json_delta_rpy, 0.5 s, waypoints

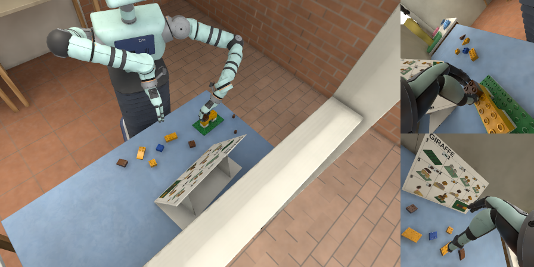R 483 3 286, 0 0 -100, 100 0 0, 81, tips 13 -10 103, 18 89 104, 3 89 105. L 441 251 86, 0 0 -100, -37 93 0, 26, tips 12 -18 105, 18 -57 105, 3 -57 106. Camera 1169 -124 1156, -50 24 -83, 36 93 6

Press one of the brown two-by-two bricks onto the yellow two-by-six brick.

{"right": {"position": {"x": 0.2, "y": 0.0, "z": -0.3}}, "left": {"position": {"x": 0.4, "y": 0.0, "z": -3.3}, "grip": 0.14, "thumb": {"thumb_x": 0.8, "thumb_y": -17.9, "thumb_z": -4.1}, "index": {"index_x": -0.1, "index_y": 9.9, "index_z": -3.3}, "middle": {"middle_x": 0.2, "middle_y": 6.8, "middle_z": -2.2}}}
